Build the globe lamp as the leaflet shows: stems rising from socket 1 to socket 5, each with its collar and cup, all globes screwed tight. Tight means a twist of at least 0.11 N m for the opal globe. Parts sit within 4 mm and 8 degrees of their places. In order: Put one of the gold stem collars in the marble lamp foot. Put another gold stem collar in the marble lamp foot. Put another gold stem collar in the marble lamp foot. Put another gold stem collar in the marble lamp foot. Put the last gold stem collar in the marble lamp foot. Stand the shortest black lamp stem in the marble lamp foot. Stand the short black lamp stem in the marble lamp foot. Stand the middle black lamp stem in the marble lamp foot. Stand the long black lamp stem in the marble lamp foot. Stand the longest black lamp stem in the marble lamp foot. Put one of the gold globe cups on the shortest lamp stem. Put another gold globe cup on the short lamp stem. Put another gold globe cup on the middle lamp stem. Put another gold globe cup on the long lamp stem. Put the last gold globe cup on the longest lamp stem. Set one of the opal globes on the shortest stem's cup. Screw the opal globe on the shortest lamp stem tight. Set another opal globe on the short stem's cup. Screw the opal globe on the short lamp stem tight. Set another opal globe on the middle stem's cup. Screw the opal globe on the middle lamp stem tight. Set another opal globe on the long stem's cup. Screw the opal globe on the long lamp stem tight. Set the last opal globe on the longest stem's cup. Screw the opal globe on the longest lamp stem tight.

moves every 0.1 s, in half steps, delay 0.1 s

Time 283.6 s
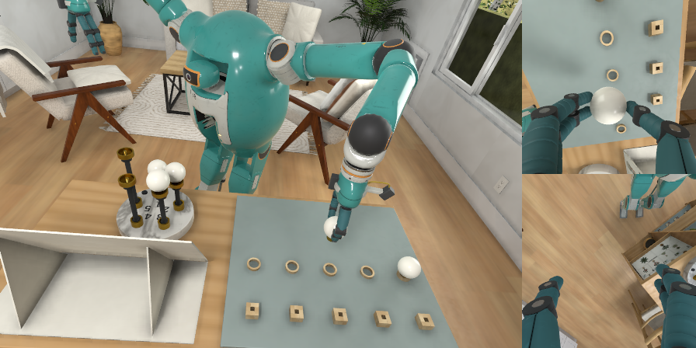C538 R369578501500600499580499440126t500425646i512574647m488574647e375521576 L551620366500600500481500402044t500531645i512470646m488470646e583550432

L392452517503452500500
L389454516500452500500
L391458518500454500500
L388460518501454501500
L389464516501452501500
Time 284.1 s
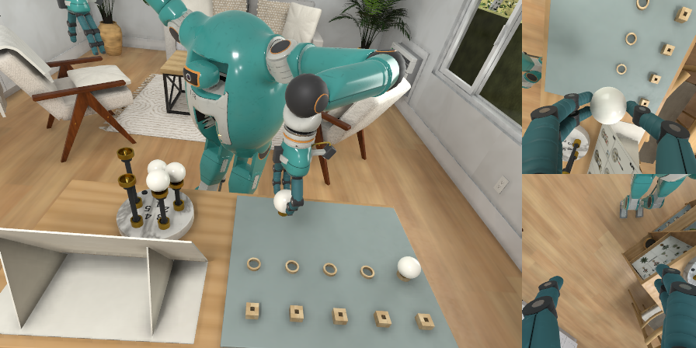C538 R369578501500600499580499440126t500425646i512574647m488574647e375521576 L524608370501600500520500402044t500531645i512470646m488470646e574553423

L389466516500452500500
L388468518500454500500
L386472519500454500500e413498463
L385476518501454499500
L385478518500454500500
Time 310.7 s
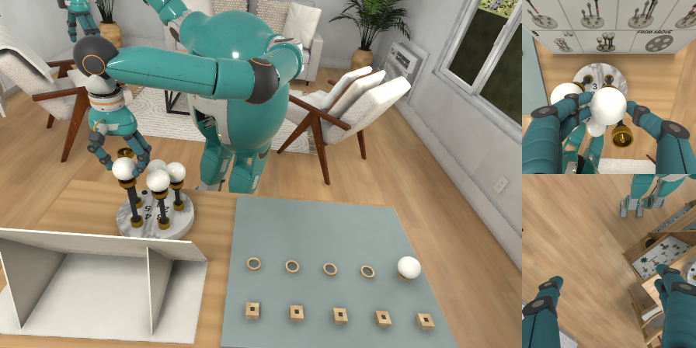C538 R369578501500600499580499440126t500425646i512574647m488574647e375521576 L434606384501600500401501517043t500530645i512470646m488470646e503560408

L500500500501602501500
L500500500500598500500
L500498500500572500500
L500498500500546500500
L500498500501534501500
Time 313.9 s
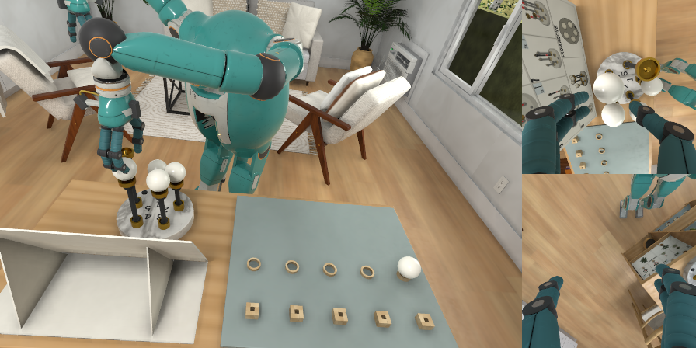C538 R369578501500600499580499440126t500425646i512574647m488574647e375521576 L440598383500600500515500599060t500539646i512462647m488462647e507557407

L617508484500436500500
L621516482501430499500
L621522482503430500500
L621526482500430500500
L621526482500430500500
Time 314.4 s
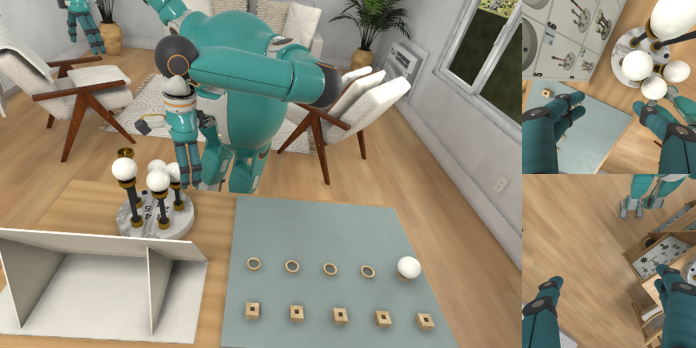C538 R369578501500600499580499440126t500425646i512574647m488574647e375521576 L469601379500600500460500592067t500543646i512458647m488459646e537558406

L621524482501430499500
L618524482501432499500
L618524482500430500500
L619524484500430500500
L621524482501432501500
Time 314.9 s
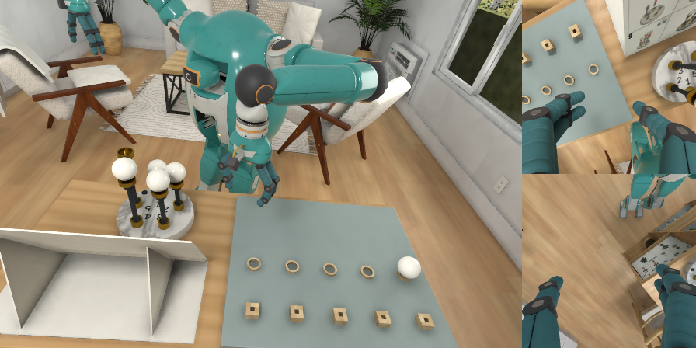C538 R369578501500600499580499440126t500425646i512574647m488574647e375521576 L506609374500600500408500540067t500543646i512458647m488458646e564557415

L619526481500432500500
L621526482501432499500
L619524484501432499500
L619524484500430500500
L618524482500432500500
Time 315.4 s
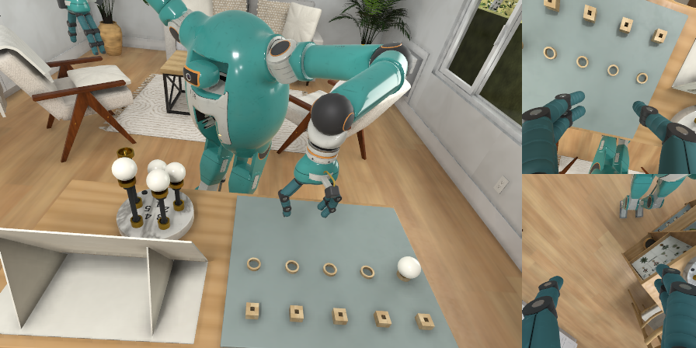C538 R369578501500600499580499440126t500425646i512574647m488574647e375521576 L539616370500600501403500475067t500543646i512458647m488458646e581551429

L621526482499432499500
L619526484499432499500
L621524482500430500500
L621526482500430500500
L618528482500432500500
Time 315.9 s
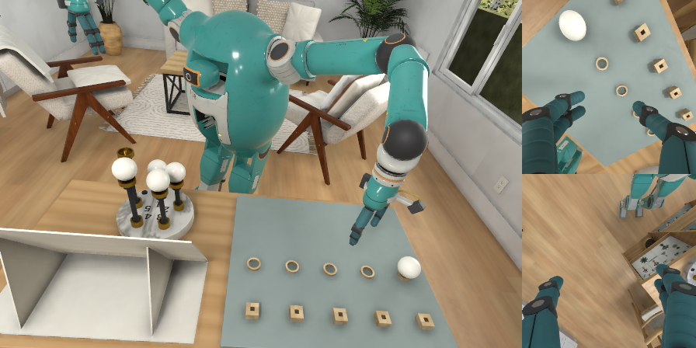C538 R369578501500600499580499440126t500425646i512574647m488574647e375521576 L569622366499600500435500424067t500543646i512458647m488458646e586547436

L617530484501432499500
L609536485500436497500
L597540486499442499500
L570538489499456499500
L543534493499470499500
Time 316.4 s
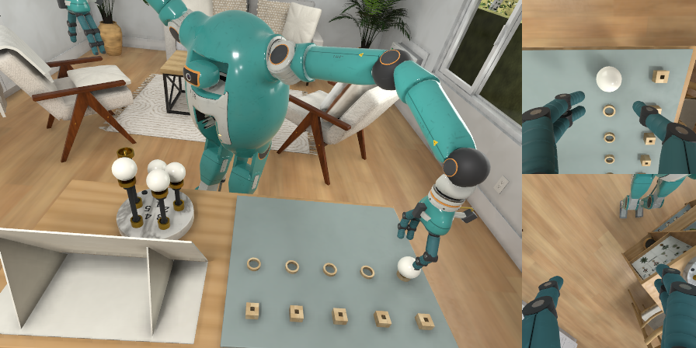C538 R369578501500600499580499440126t500425646i512574647m488574647e375521576 L600631361499600500492500400067t500543646i512458647m488458646e584554432

L519522496499484499500
hold
hold
hold
L500516503
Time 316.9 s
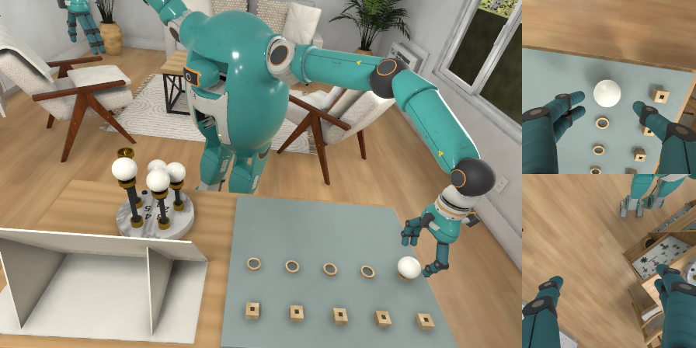C538 R369578501500600499580499440126t500425646i512574647m488574647e375521576 L606636360500600500507500400067t500543646i512458647m488458646e583559429

L501532504503500500500
L501540504
L501540501500500500500
L500532500
L500522500
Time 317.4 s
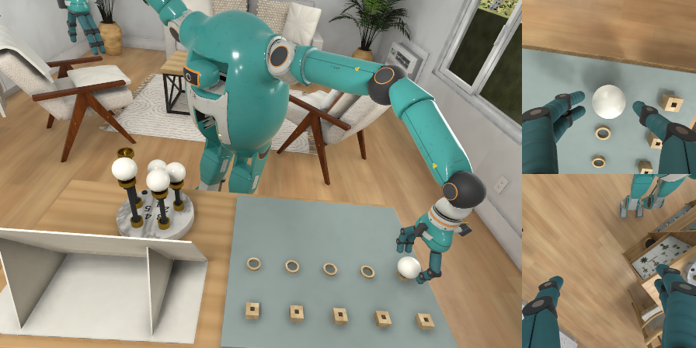C538 R369578501500600499580499440126t500425646i512574647m488574647e375521576 L606645361500600501507501400067t500543646i512458647m488458646e583563428

L500512500
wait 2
Lt500496500i500504500m500504500
Lt500488500i500512500m500512500
Lt500488500m500512500
Lt500493500i500507500m500507500
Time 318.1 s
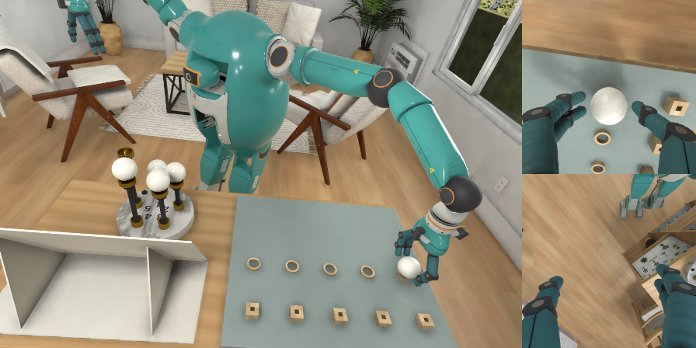C538 R369578501500600499580499440126t500425646i512574647m488574647e375521576 L606647361500600500507500400061t500539646i512461647m488462646e583564427

Lt500496499i500503499m500503499
Lt500492498i500506499m500506499
Lt500487497i500509498m500510498
Lt500488497
L500498500t500488497i500509498m500510498
L500488500i500510498
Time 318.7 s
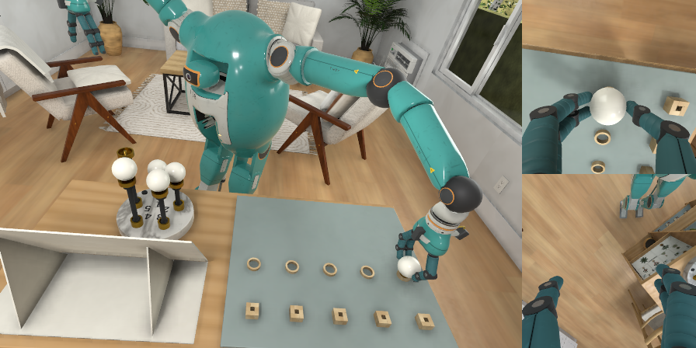C538 R369578501500600499580499440126t500425646i512574647m488574647e375521576 L606647361500600500507500400045t500531645i512469646m488469646e583564427

L499476501
L496464501500498500500
L484454504500494500500
L457448510500490500500
L430448516500486500500
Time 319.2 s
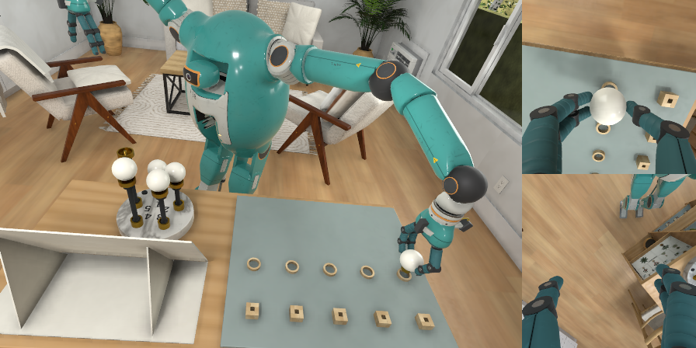C538 R369578501500600499580499440126t500425646i512574647m488574647e375521576 L605640362500600500509500400044t500531645i512469646m488469646e584559430

L407452521501482501500
L393458524501480501500
L387462526501478501500
L385464526501478501500
L386464525501480501500
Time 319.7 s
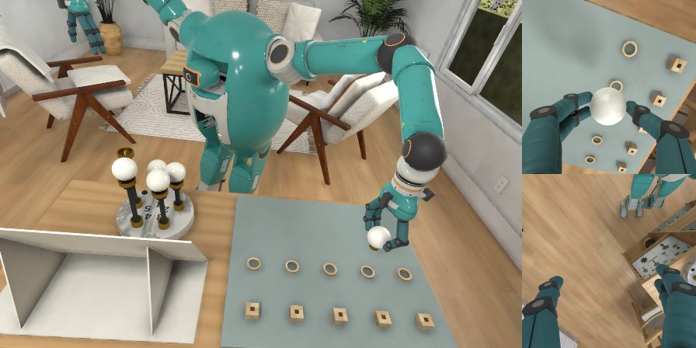C538 R369578501500600499580499440126t500425646i512574647m488574647e375521576 L582628367500600500523500403044t500531645i512470646m488469646e586546438

L387466526501480501500
L387466526501478501500
L385466526501478501500
L386466525501478501500
L386466525500478500500
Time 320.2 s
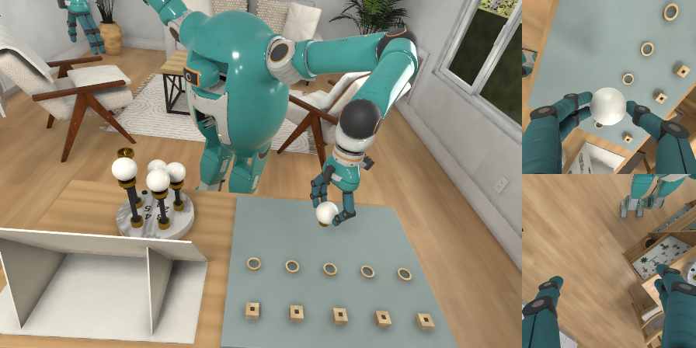C538 R369578501500600499580499440126t500425646i512574647m488574647e375521576 L547617375500600500544500410044t500531645i512470646m488469646e585545437

L385466526503478500500
L386468525503480500500
L386468525501480501500e452526446
Re500500500 L387466526500478500500e439524444
L386466528500478500500e430526443
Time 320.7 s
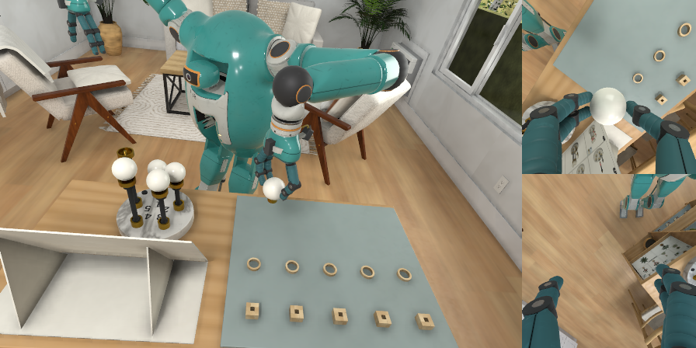C538 R369578501500600499580499440126t500425646i512574647m488574647e375522576 L516608381500600500561500421044t500531645i512470646m488469646e576553424

L386462525500478503500
L385472526503480500500
L386466525500480500500
L387466526500480500500e399496466
L386466528501480501500e399474477
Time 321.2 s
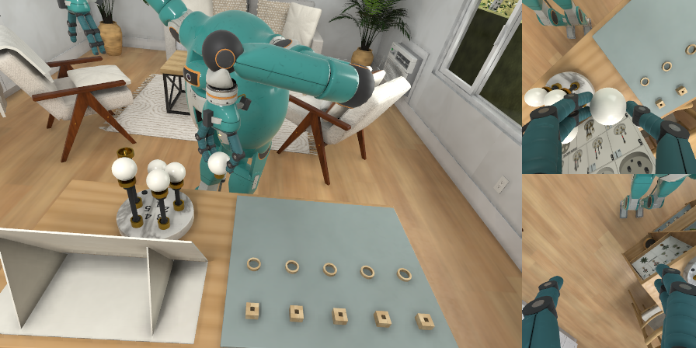C538 R369578501500600499580499440126t500425646i512574647m488574647e375521576 L487600388500600500574500433044t500531645i512470646m488469646e553559410

L386466528500478500500e398458488
L387468526500478500500e397450498
L385468526499480501500e397452507
L387472526499480501500e396458515
L395480525501482501500e400472520
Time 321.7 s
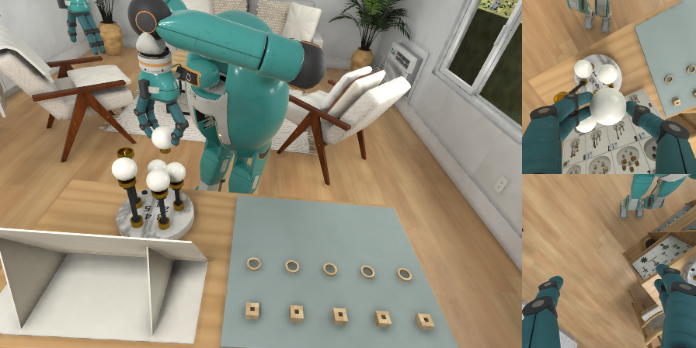C538 R369578501500600499580499440126t500425646i512574647m488574647e375521576 L452589396500600500587500451044t500531645i512470646m488469646e523548407

L405486521500484503500
L432506515499488501500
L459514509499492501500
L481512504
L496504501
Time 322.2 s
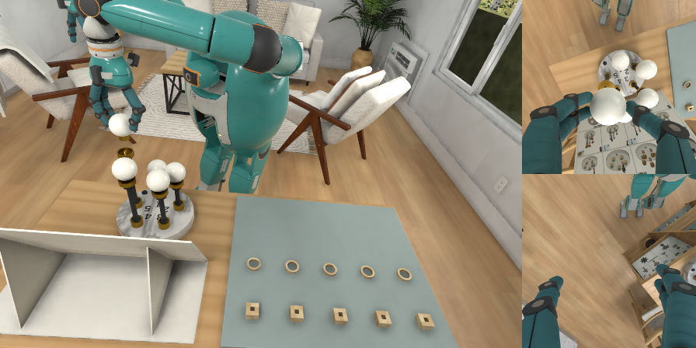C538 R369578501500600499580499440126t500425646i512574647m488574647e375521576 L431588401500600500593500463044t500531645i512470646m488469646e502545412

L500500500500500500500
hold
hold
hold
L500504500
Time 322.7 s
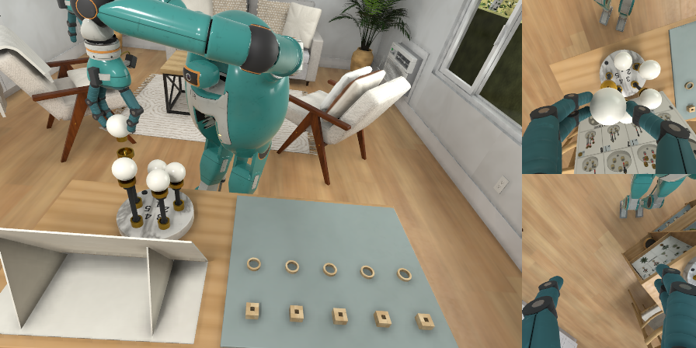C538 R369578501500600499580499440126t500425646i512574647m488574647e375521576 L429589401500600500593500464044t500531645i512470646m488469646e501545412

L501508501
L501510501
L500510500
L500510500
L500510500
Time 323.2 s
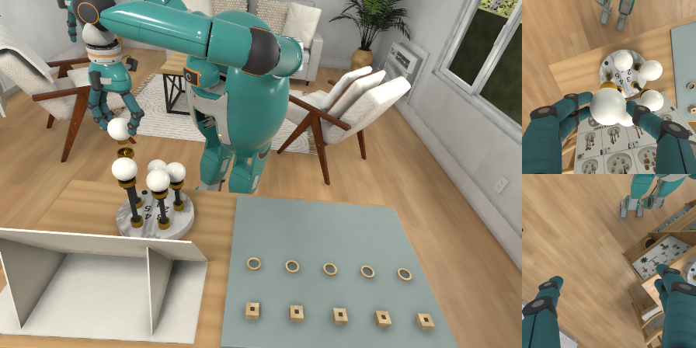C538 R369578501500600499580499440126t500425646i512574647m488574647e375521576 L429591401500600500593500464044t500531645i512470646m488469646e502546411

L500510500
L500510500
L500510500
L500510500
L500510500
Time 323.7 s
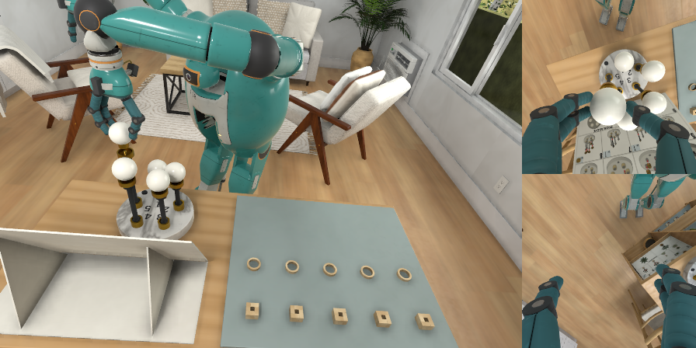C538 R369578501500600499580499440126t500425646i512574647m488574647e375521576 L429594401500600500593500464044t500531645i512470646m488469646e502547411

L500510500
L500510500
L500510500
L501510499
L501510499
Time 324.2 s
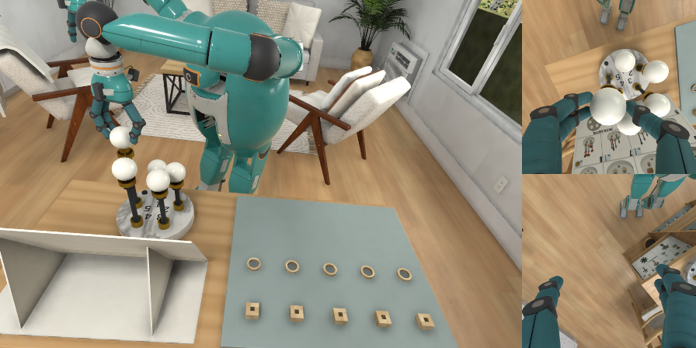C538 R369578501500600499580499440126t500425646i512574647m488574647e375521576 L429597401500600500593500464044t500531645i512470646m488469646e502549410

hold
hold
L499502501500544500500t500486497i500511498m500512498
L499502501500590500500t500480494i500515496m500517496
L500502500500604500500
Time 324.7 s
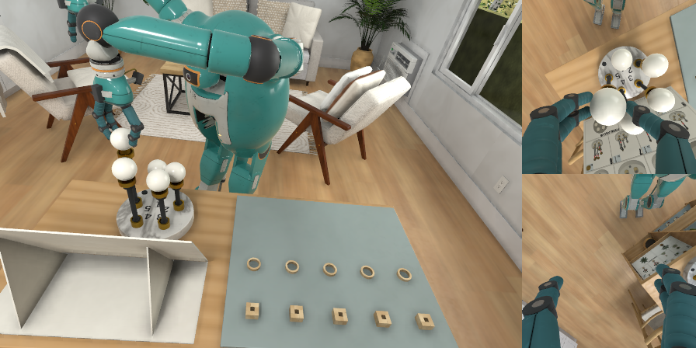C538 R369578501500600499580499440126t500425646i512574647m488574647e375521576 L429598401500600500583500444044t500531645i512470646m488469646e503549410

L500502500500606500500t500479494i500516497m500517496
L500502500499604501500
L500502500499606501500
L501502501500606500500
L501502501500606500500
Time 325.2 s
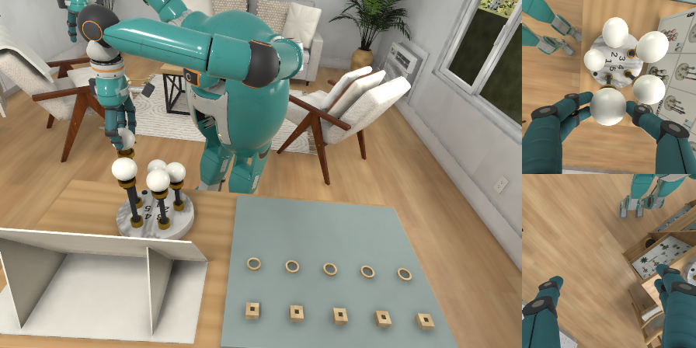C538 R369578501500600499580499440126t500425646i512574647m488574647e375521576 L429598401499600500507500400043t500530645i512470646m488470646e502552410

L500504500500606500500
L500504500500606500500
L500502500500606500500
L500502500500606500500
L501504501500606500500
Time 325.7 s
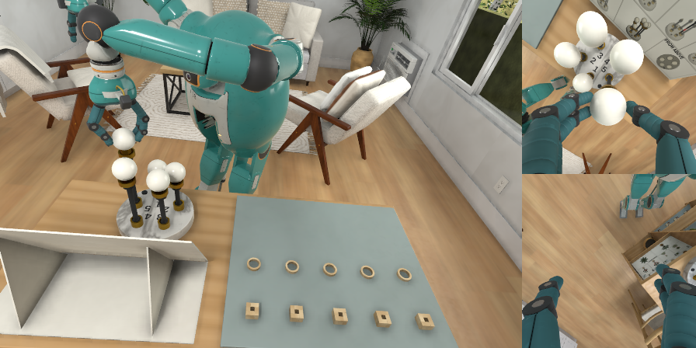C538 R369578501500600499580499440126t500425646i512574647m488574647e375521576 L429598401499600500419500441043t500530645i512470647m488470646e502554409

L501504501500606500500
L500504500500604500500
L500504500500604500500
L501504499499606501500
L501504499499606501500
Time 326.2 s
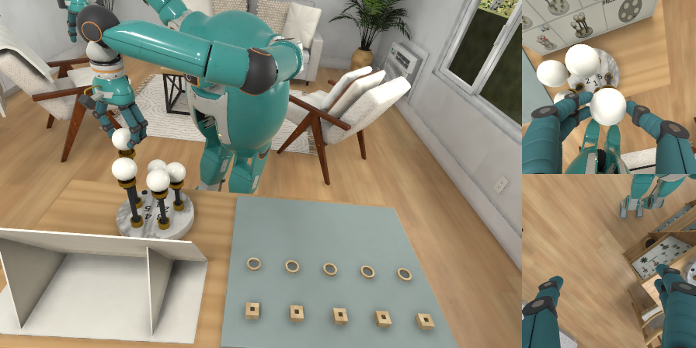C538 R369578501500600499580499440126t500425646i512574647m488574647e375521576 L429598401499600500411499546043t500530645i512470647m488470646e502556409

L501504499499606499500
L500504500499604499500
L500504500500606500500
L501504499500606500500
L501504499500606500500
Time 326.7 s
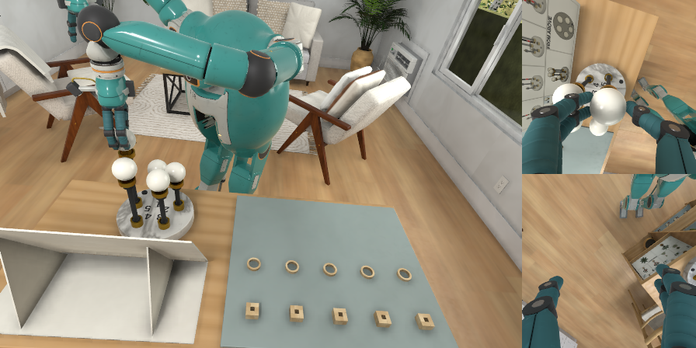C538 R369578501500600499580499440126t500425646i512574647m488574647e375521576 L429598401499600500492500600043t500530645i512470647m488470646e501557409

L500504500500606500500
L500504500500604500500
L500504500499606501500
L500504500499606501500
L501504499500598500500
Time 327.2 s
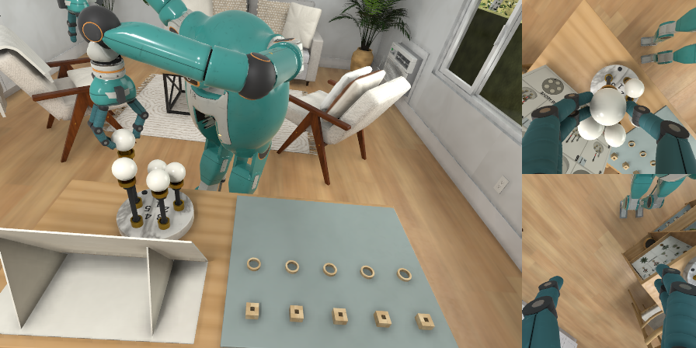C538 R369578501500600499580499440126t500425646i512574647m488574647e375521576 L429598401499600500580501560043t500530645i512470647m488470646e501558409

L500502500499562499500
hold
hold
hold
L500504500500496500500t500490497i500508498m500509498
L500504500500492500500t500499500i500501500m500501500
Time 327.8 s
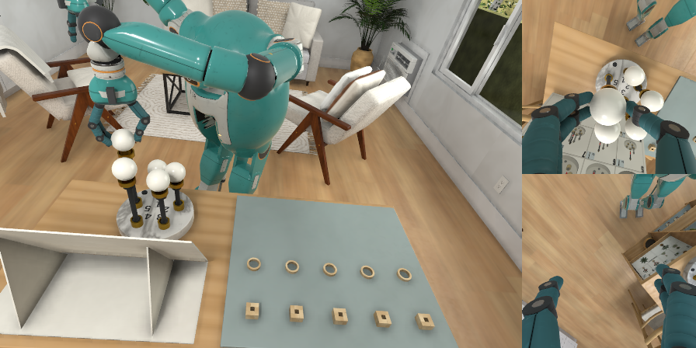C538 R369578501500600499580499440126t500425646i512574647m488574647e375521576 L429598401499600500596501527043t500530645i512470647m488470646e501558409

L501502499501478499500t500502500i500499500m500499500
L501502499501462499500t500502500i500497500m500497500
L499502499500434500500t500503500i500496500m500496500e504482502
L499500499500408500500t500503500i500496500m500496500e506472503
L500498500500396500500m500498500
